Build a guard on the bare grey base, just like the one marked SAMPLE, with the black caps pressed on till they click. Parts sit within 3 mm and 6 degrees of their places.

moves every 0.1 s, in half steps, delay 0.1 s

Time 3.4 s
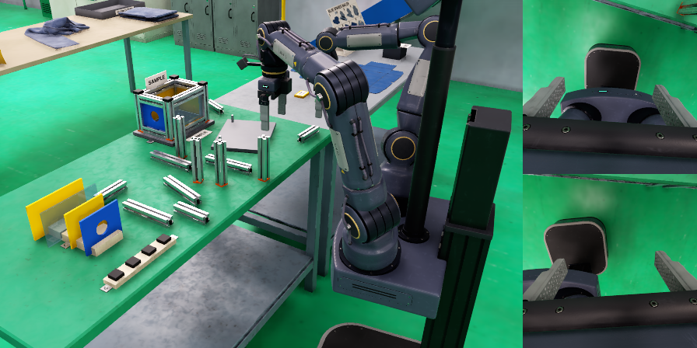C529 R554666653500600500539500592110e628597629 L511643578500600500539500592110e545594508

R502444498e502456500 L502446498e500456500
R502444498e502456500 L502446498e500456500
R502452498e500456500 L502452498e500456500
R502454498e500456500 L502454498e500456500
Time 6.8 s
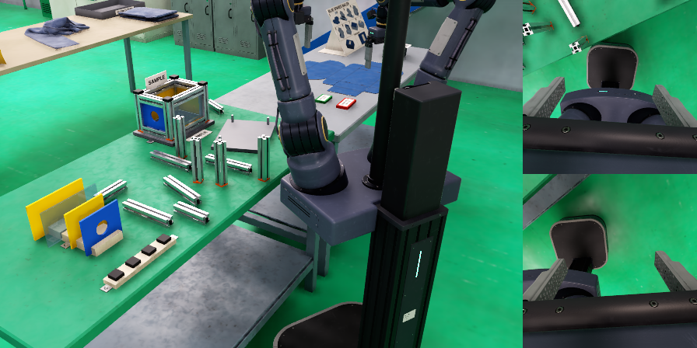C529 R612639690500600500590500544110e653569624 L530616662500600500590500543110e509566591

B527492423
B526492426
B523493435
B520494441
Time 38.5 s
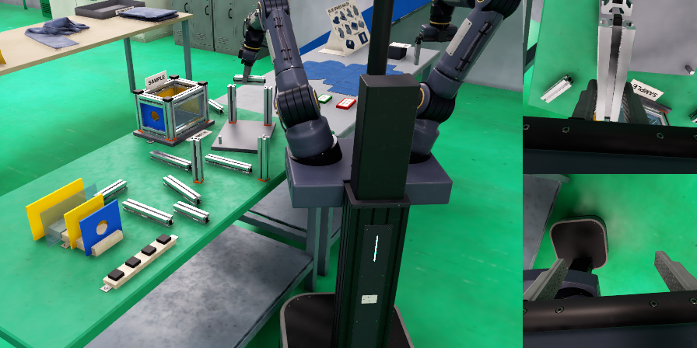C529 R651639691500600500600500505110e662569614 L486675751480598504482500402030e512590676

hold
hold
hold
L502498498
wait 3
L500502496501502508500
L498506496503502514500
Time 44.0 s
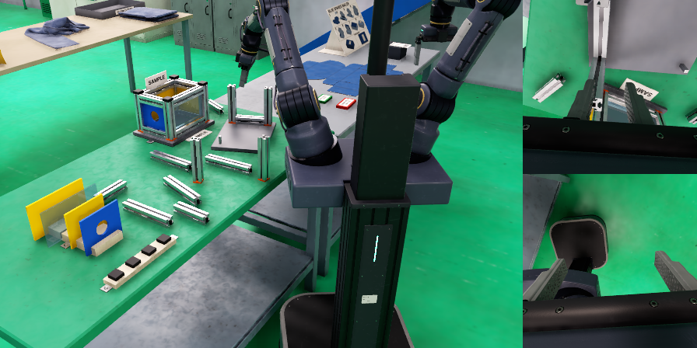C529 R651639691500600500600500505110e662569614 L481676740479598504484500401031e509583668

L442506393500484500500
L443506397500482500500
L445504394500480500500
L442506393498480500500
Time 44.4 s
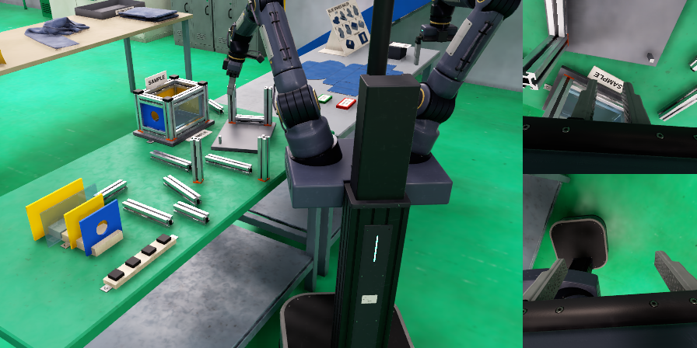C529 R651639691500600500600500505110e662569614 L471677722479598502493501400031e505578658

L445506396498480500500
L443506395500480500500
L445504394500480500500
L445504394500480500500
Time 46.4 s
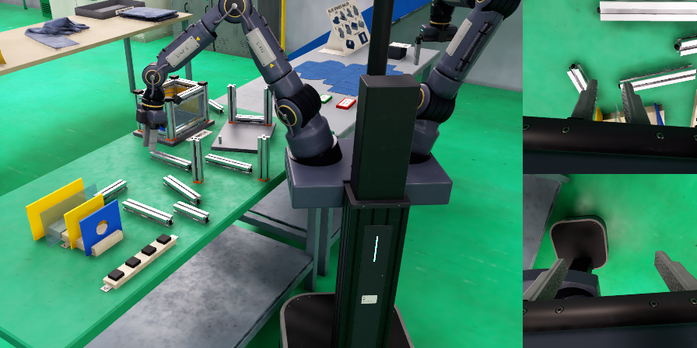C529 R651639691500600500600500505110e662569614 L413684615484598488561500421031e484578631

L447506396500480502500
L447504396500480500500
L445504394500480500500
L445506394500480500500
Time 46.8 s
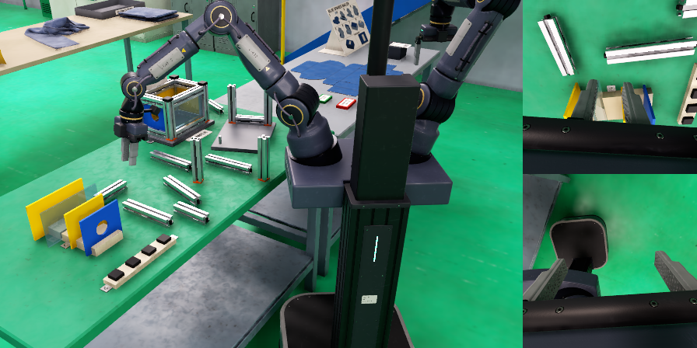C529 R651639691500600500600500505110e662569614 L400685591487598485573500432031e468591626

L447506398498480502500
L447506396498480502500
L447504400500484502500e449578444
L449506400500488500500
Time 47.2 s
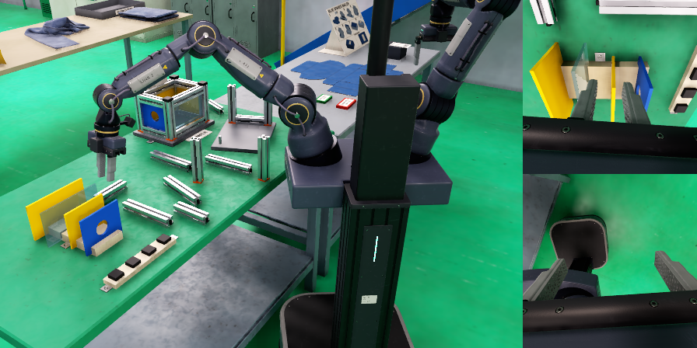C529 R650639691500600500600500505110e662569614 L390687572488598483581500441031e460601619

L452508408500492500500
L464514429
L478520456
L490512483
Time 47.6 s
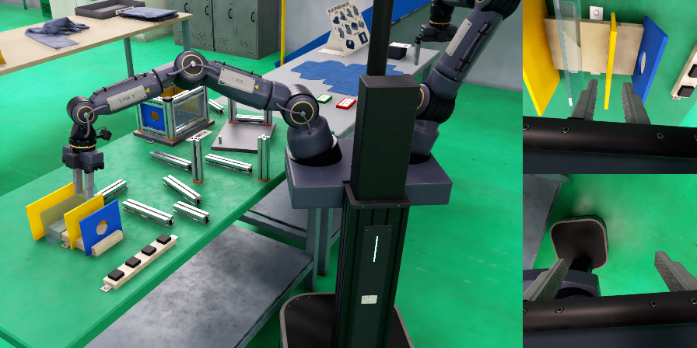C529 R650639691500600500600500505110e662570614 L380689554490598483585499447031e452618604

hold
hold
hold
hold
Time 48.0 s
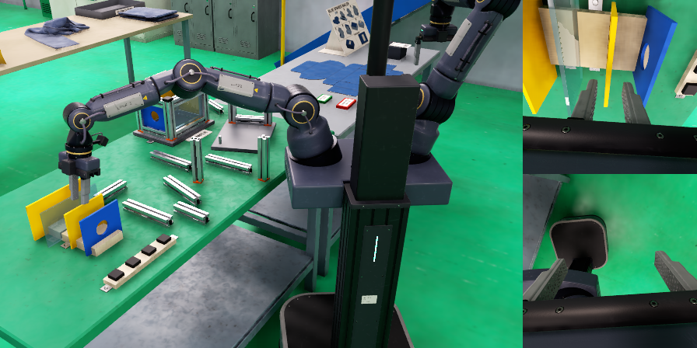C529 R651639691500600500600500505110e662570614 L379691552490598483585500447031e451621602

hold
L502498502
hold
L500496502
hold
L502498500
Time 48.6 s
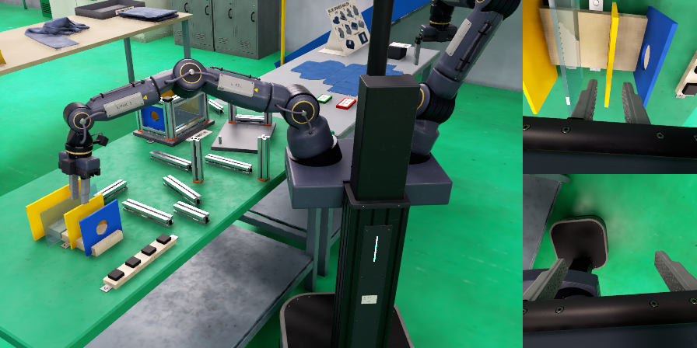C529 R650639691500600500600500505110e662570614 L379691552489598483584500446031e451621602

hold
L502506500
L502518500498500502500
L502534500
L502540500
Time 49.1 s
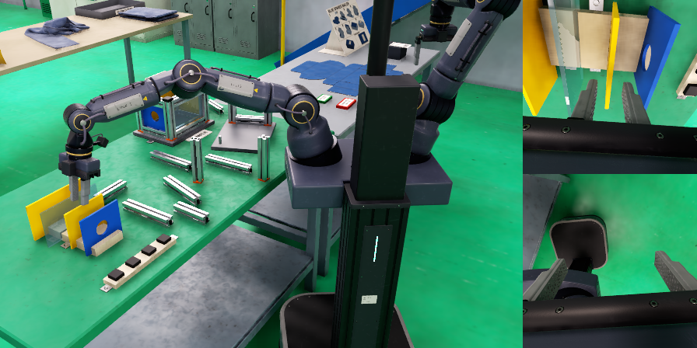C529 R650639691500600500600500505110e662570614 L379693552489598482584500446031e451622602

L502540500
L502532500
L502518500
L504508500
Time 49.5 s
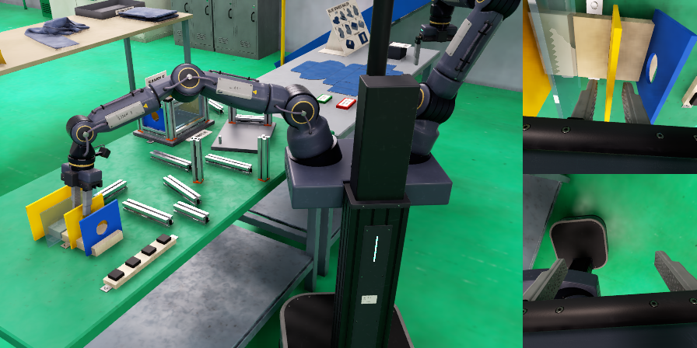C529 R650639691500600500600500505110e662570614 L379701552489598482584500446031e450625602

hold
hold
L502498500500500500469
hold
hold
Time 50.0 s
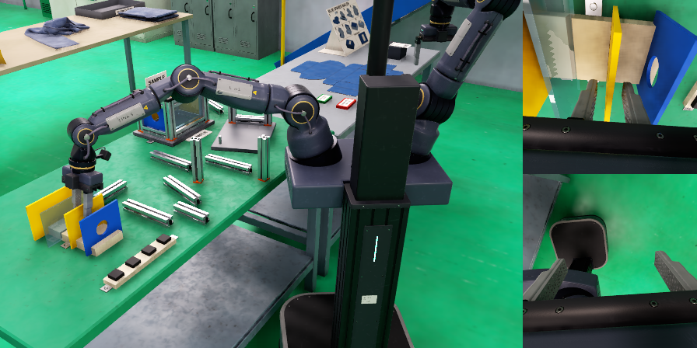C529 R650639691500600500600500505110e662570614 L379702552489598482584500446031e450625602

hold
hold
hold
hold
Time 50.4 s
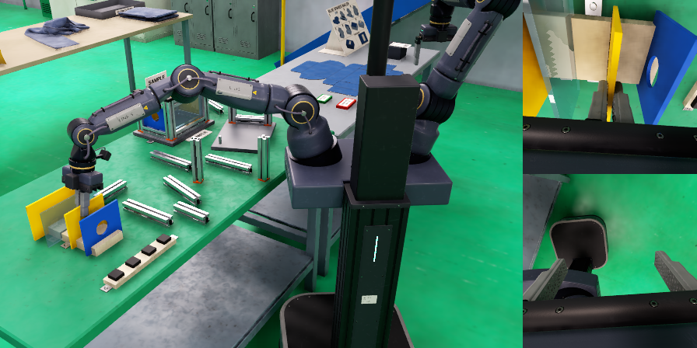C529 R650639691500600500600500505110e662570614 L379702552489598482584500446006e450625602

hold
L502488500
L502472500
L502454500
L502440502
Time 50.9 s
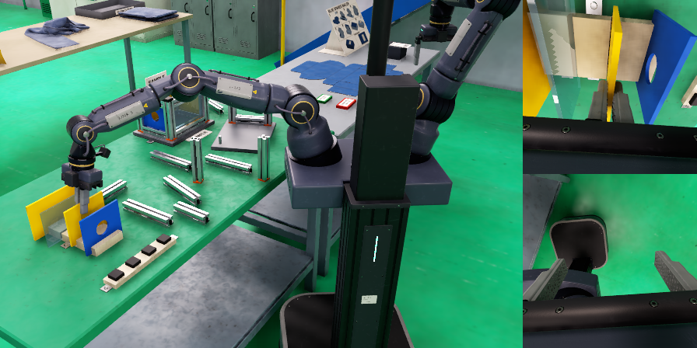C529 R650639691500600500600500505110e662570614 L379699552489598482584500446006e450624602

L507436511
L512436527500498500500
L517448537500496500500
L515464537500496500500
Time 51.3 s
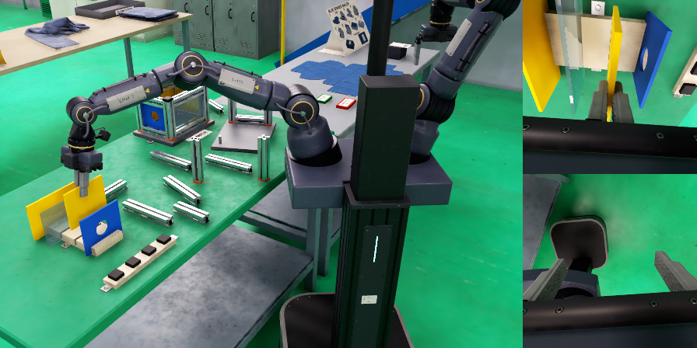C529 R650639691500600500600500505110e662570614 L380687555489598482585500447006e452617605

L512482525
hold
hold
hold
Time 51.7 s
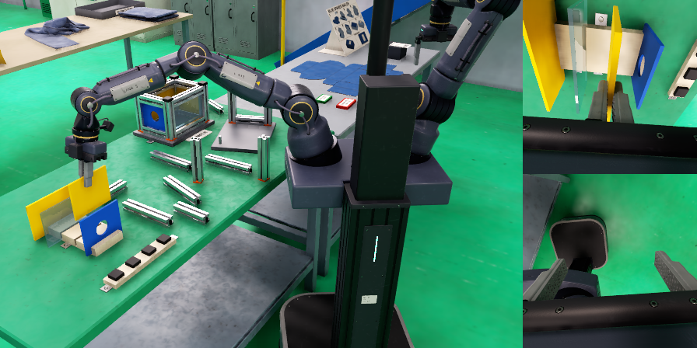C529 R650639691500600500600500505110e662570614 L382683560489598482586500448006e454611610

L502496500500498500500
L504496504
L510490519500496500500
L519482538500494500500e511472539
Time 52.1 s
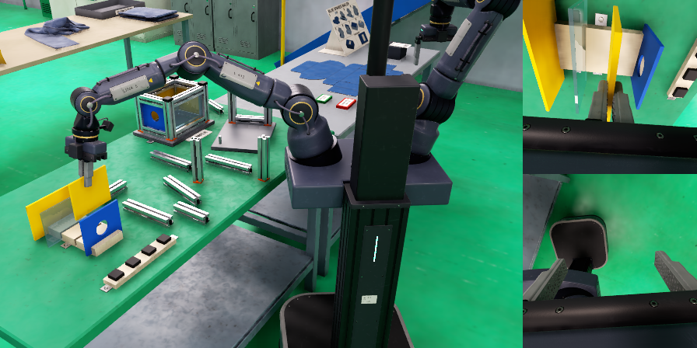C529 R650639691500600500600500505110e662570614 L382683560489598482586500449006e454611610

L530474566500486500500
L538474587500478500500
L543476599500474500500
L547480606500470500500
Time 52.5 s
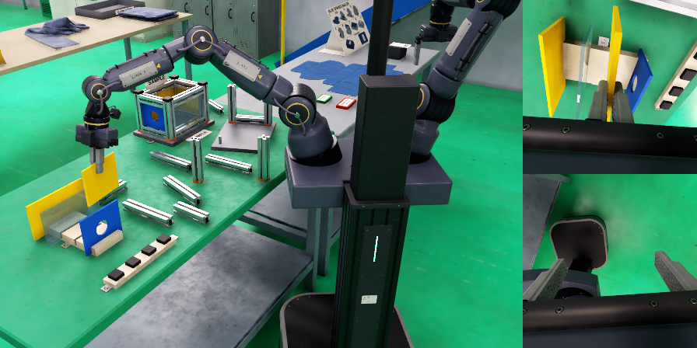C529 R650639691500600500600500505110e662569614 L388679574491598480592500460006e459603620

L547482604500468498500
L548482608502468498500
L547482606502468500500e545466556
L549482606500468500500
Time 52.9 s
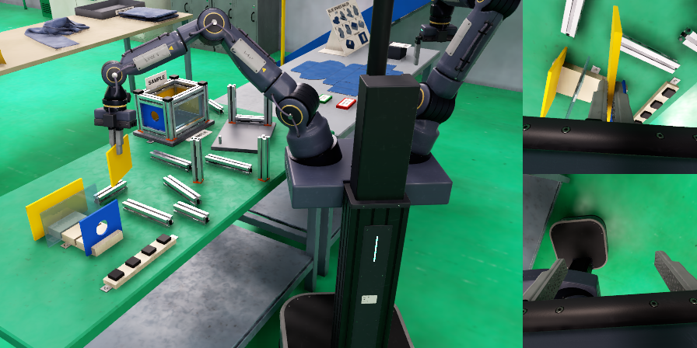C529 R650639691500600500600500505110e662569614 L398675599496598479599500483006e470591636

L552482608500468500500
L551482606500468498500
L553482606502468498500
L553484602500468500500
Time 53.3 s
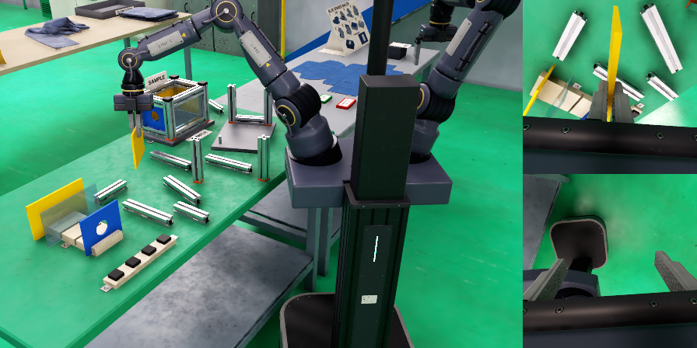C529 R651639691500600500600500505110e662569614 L407672618500598479600500503006e478586642

L553484602500468500500
L555482602500468500500e541486533
L557482601502468500500e541490533
L557484599502468500500e539492529
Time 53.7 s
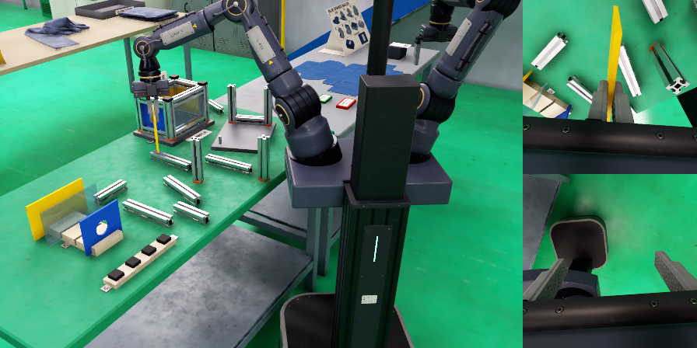C529 R651639691500600500600500505110e662569614 L418669639505598479597501526006e487582648

L559484601500468498500
L559482597500468498500
L561482601500468500500
L563482599502468500500
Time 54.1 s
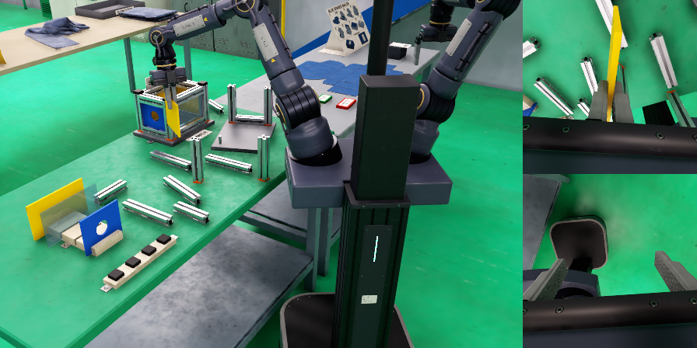C529 R650639691500600500600500505110e662570614 L430666661510598481588500547006e495581654

L563484597502468500500
L564484595502468500500e537502533
L564484595500468500500
L567482597500468500500
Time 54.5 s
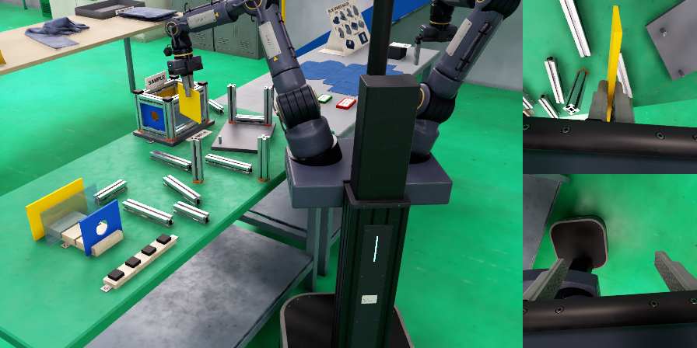C529 R651639691500600500600500505110e662569614 L445663684514598484573500568006e504581662

L566482593500468500500
L568482594502468500500
L568484592502468500500
L568482592502468500500
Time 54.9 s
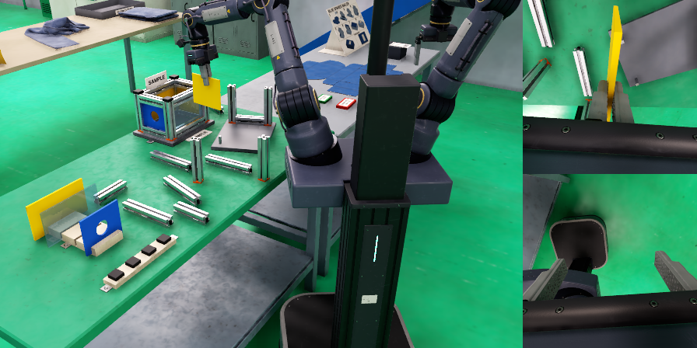C529 R651639691500600500600500505110e662569614 L457660701516598488559501581006e510582666

L570482592500468500500e535522535
L572484592500470500500e535524537
L572484592500470500500e531526535
L570482590502470500500e527524532
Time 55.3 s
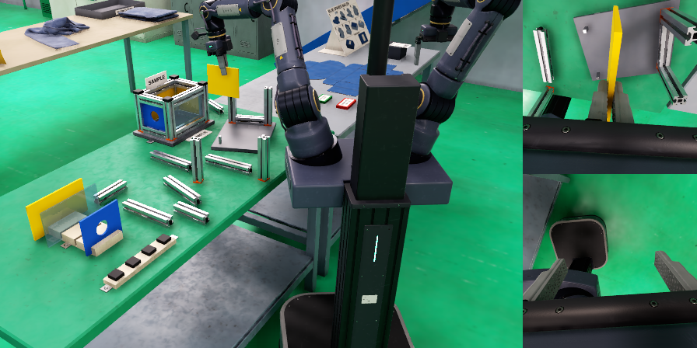C529 R651639691500600500600500505110e662570614 L471657720519598491539501592006e517586673

L570484590502472500500
L570484590502476500500
L566488585502482498500
L561492577502488498500
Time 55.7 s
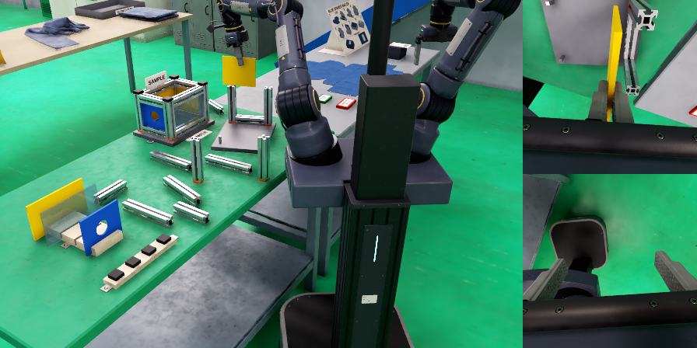C529 R651639691500600500600500505110e662569614 L487653742520598496520500598006e522593681

L543508552
L525520530
L507518509
L502506502
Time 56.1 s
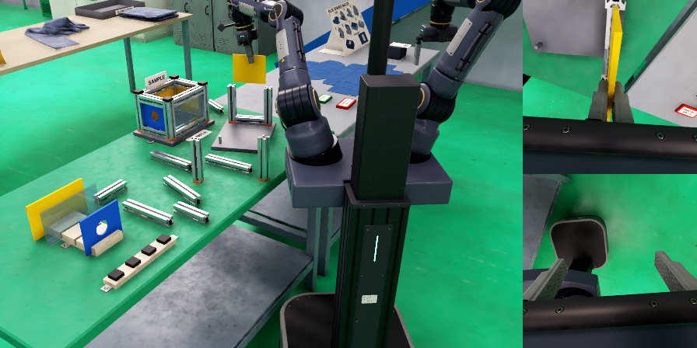C529 R651639691500600500600500505110e662569614 L494656750521598496518500598006e522598685

hold
hold
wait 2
L497498494
hold
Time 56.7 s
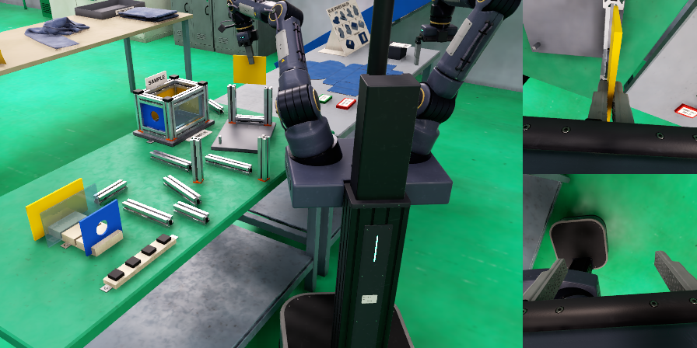C529 R651639691500600500600500505110e662569614 L494656750521598496518500598006e522598685

hold
hold
L502504496
L501508494500498500500
L501512494
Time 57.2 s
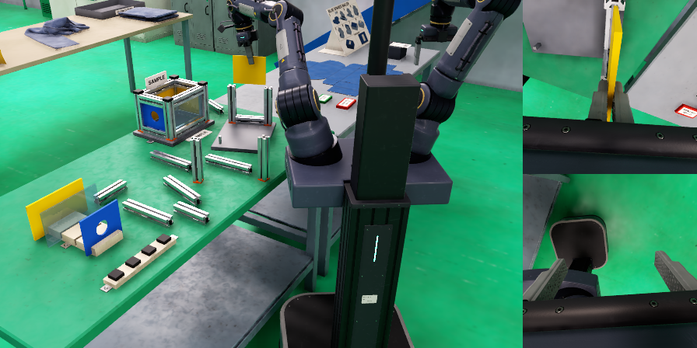C529 R651639691500600500600500505110e662569614 L493657749521598497518500598006e523598685

L500516496
L500520498
L500522498
L500532496e509512509
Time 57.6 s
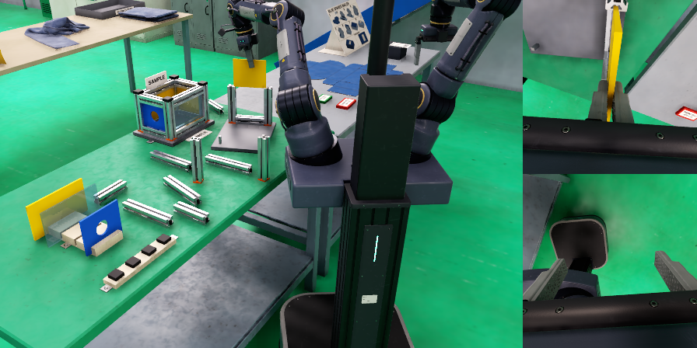C529 R651639691500600500600500505110e662569614 L494660749521598497517500599006e523598685

L500546496
L500566498
L500578498
L500582498
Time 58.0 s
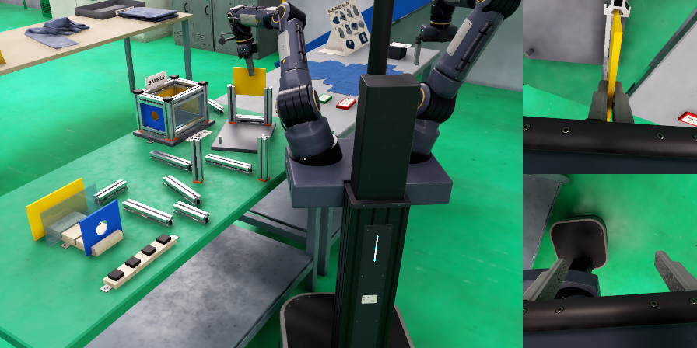C529 R651639691500600500600500505110e662569614 L494670749521598497517500599006e525601687

L500578498
L500566496
L500550496
L500532498e505520512
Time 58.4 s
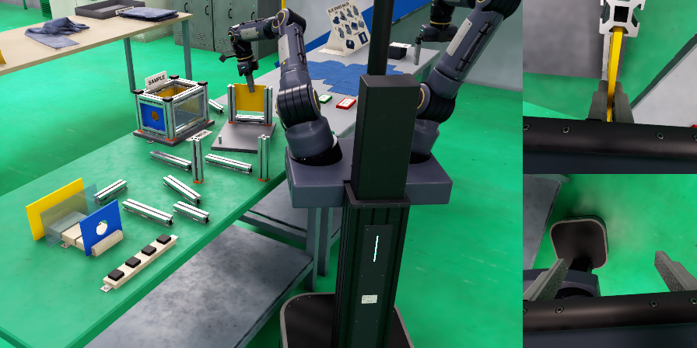C529 R651639691500600500600500505110e662569614 L494687749521598497517500599006e525607691

L500524498
L500518498
L500516498
hold
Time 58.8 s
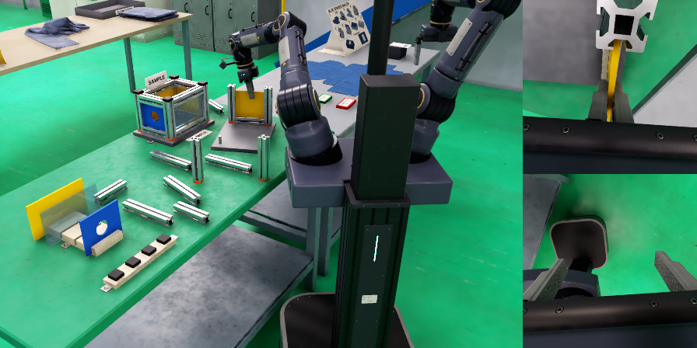C529 R651639691500600500600500505110e662569614 L494693749521598497517500599006e526609692

L500502498
hold
hold
L500502498500500502515
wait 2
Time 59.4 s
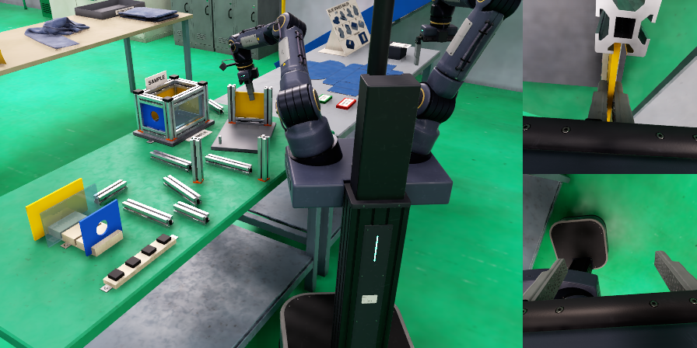C529 R651639691500600500600500505110e662569614 L494693749521598497517500599006e526610692

L500502496500500500500
hold
L500498498
hold
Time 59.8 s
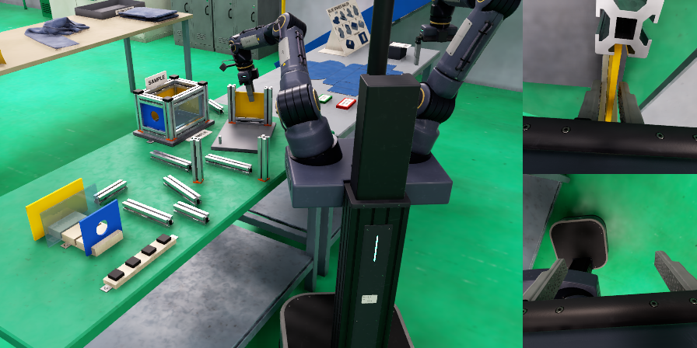C529 R651639691500600500600500505110e662569614 L494694749521598496517500599021e526610692

hold
hold
L500484498
L500466498
L500446498
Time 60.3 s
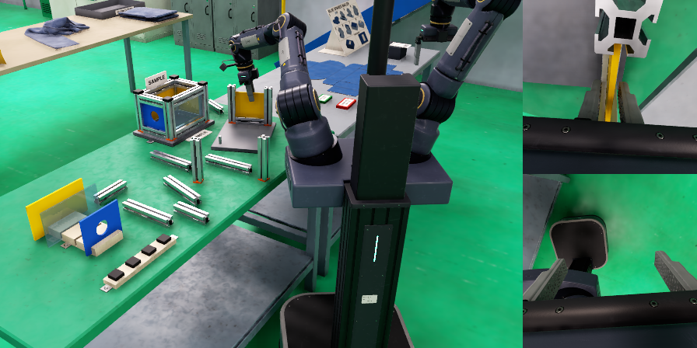C529 R651639691500600500600500505110e662569614 L494692749521598496517500599021e526608692

L500436496
L500430498
L500432498
L500444498
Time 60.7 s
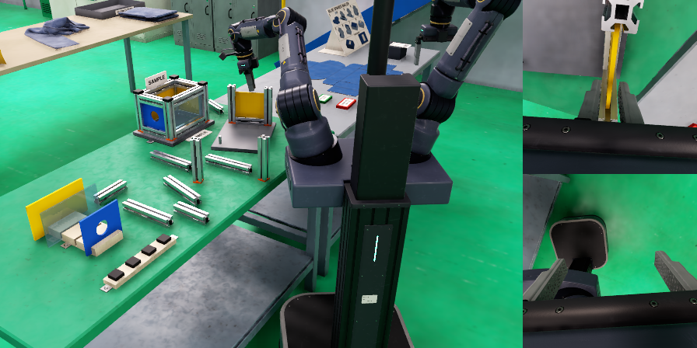C529 R651639691500600500600500505110e662569614 L494679749520598497517500599021e525603688

L500462498
L500480498
hold
L500498498
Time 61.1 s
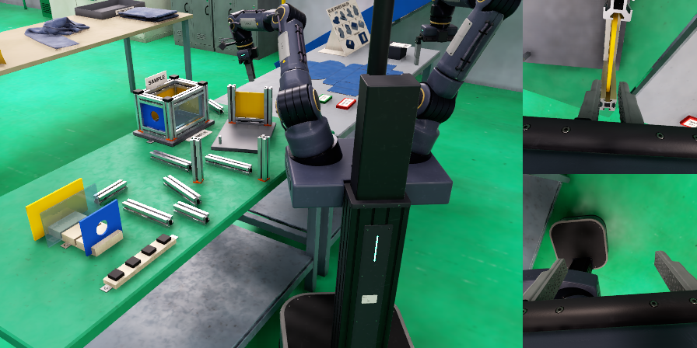C529 R651639691500600500600500505110e662569614 L493673749521598496517500599021e525601687

hold
hold
B504496503
B512489508
B522480514
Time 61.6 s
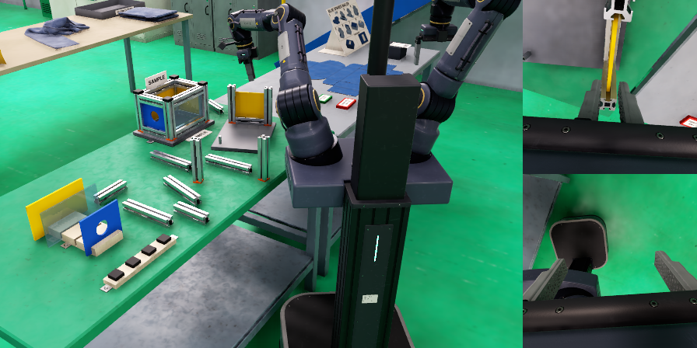C529 R651639692500600500600500506110e662569615 L493672749521598497517500599021e525601688

B531473519
B538466524
B544462527
B549458530
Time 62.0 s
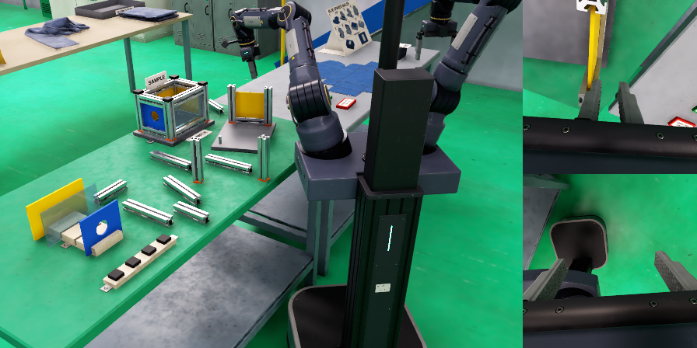C529 R657639710500600500599500511110e671569631 L496673758521598498511500599021e530602697

B552456532
B552454533
B552455533
B550456532
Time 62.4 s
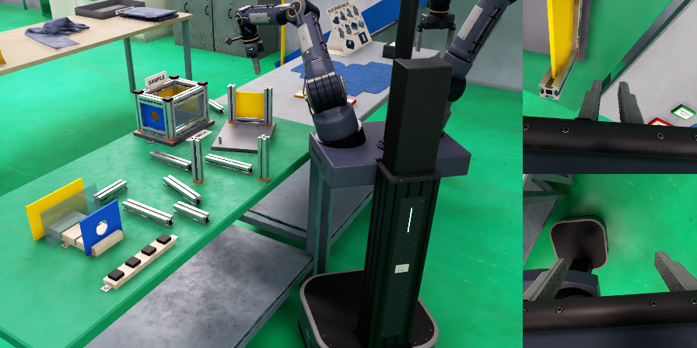C529 R664639739500600500598500520110e685569661 L499673772521598500502500600021e539601714

B546460529
B539465525
B533471521
B524479516
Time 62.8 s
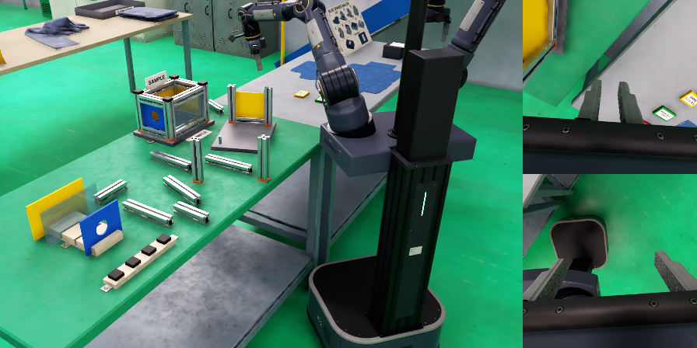C529 R668639766500600500596500529110e697569694 L501673785521598501493500600021e546601732

B516486510
hold
hold
hold
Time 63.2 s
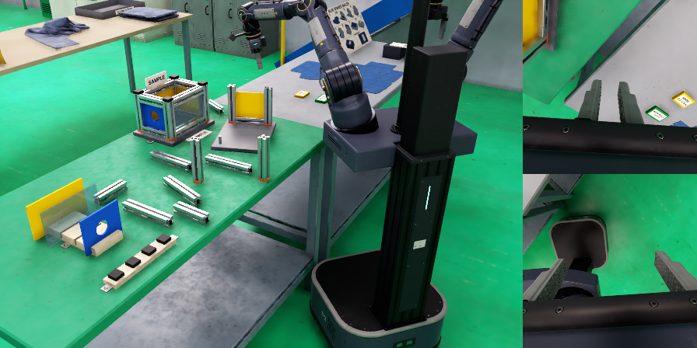C529 R668639771500600500595500530110e699569700 L501672788521598502492500600021e547601736

hold
hold
hold
hold
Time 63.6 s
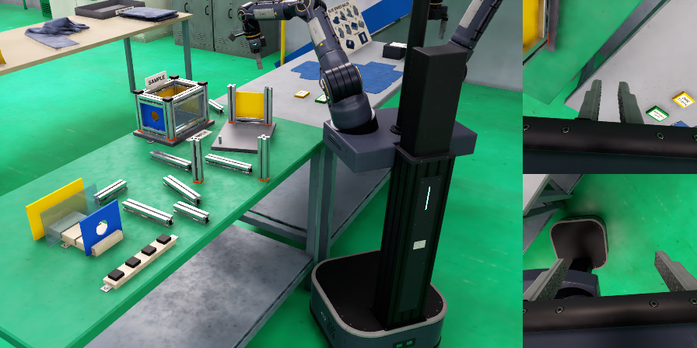C529 R668639772500600500595500530110e698569700 L501673788521598502491500600021e547601736

L498498498500500500531
L484500499500504502500
L466506501500508504500
L452518500501518508500
L446530501501528512500
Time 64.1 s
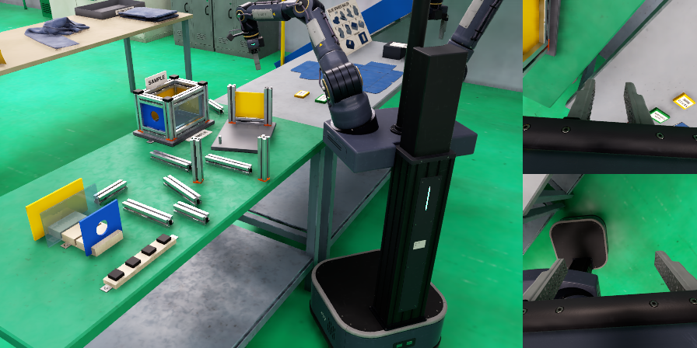C529 R668639772500600500595500530110e698569700 L498673788520598501494500600043e545603736

L444536503501534516500
L444538503502536518500
L446538503504536518500
L444538503506536518500
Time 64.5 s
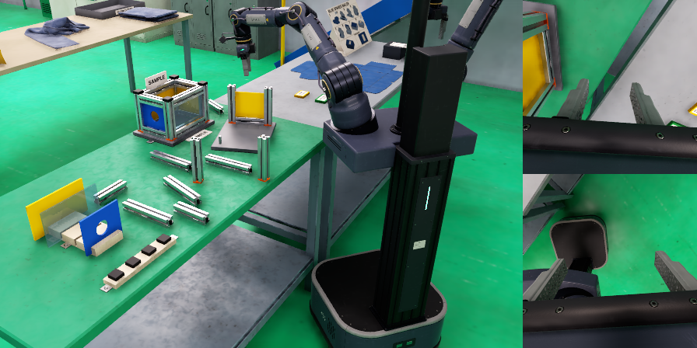C529 R668639772500600500595500530110e698569700 L486680789510600498516500599052e539611738

L444536505505536516500
L444536505505536516500
L442538507507536515500
L444538507509536515500
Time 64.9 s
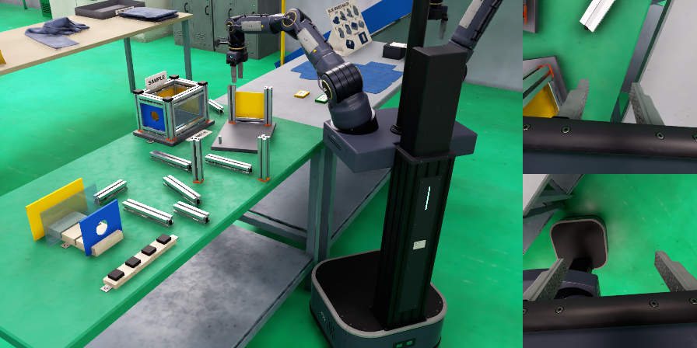C529 R668639771500600500595500530110e698569700 L473689790497600501544500590052e533618739

L446536507509536515500
L446538507511536515500
L449538508511536513500
L450540506513534513500e474530496
